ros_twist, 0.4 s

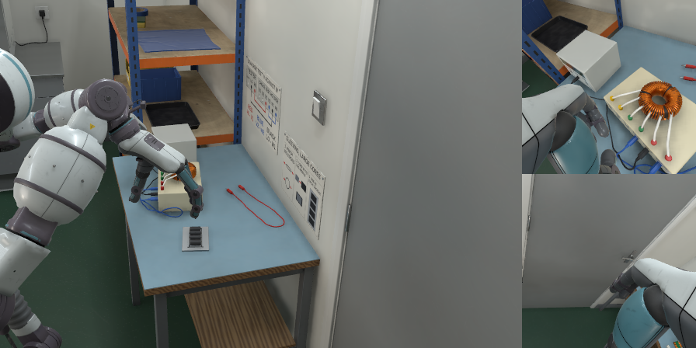R 656 -111 1304, 0 0 -100, 100 0 0, 119, tips 21 -14 152, 30 130 154, 6 130 154. L 243 633 982, 23 -31 -92, 9 -94 34, 11, tips 24 -36 133, 26 -80 135, 8 -54 93. Base. Camera 1094 -1122 1974, -19 86 -48, 97 24 4

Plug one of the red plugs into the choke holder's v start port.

right_twist: {linear: {x: 0.000, y: 0.000, z: 0.000}, angular: {x: 0.00, y: 0.00, z: 0.00}}
right_gripper: {position: 0.119}
right_thumb: {thumb_x: 0.000, thumb_y: 0.000, thumb_z: 0.000}
right_index: {index_x: 0.000, index_y: 0.000, index_z: 0.000}
right_middle: {middle_x: 0.000, middle_y: 0.000, middle_z: 0.000}
left_twist: {linear: {x: 0.000, y: 0.000, z: 0.000}, angular: {x: 0.00, y: 0.00, z: 0.00}}
left_gripper: {position: 0.012}
left_thumb: {thumb_x: 0.000, thumb_y: 0.000, thumb_z: 0.000}
left_index: {index_x: 0.000, index_y: 0.000, index_z: 0.000}
left_middle: {middle_x: 0.000, middle_y: 0.000, middle_z: 0.000}
cmd_vel: {linear: {x: 0.089, y: 0.056}, angular: {z: 0.000}}
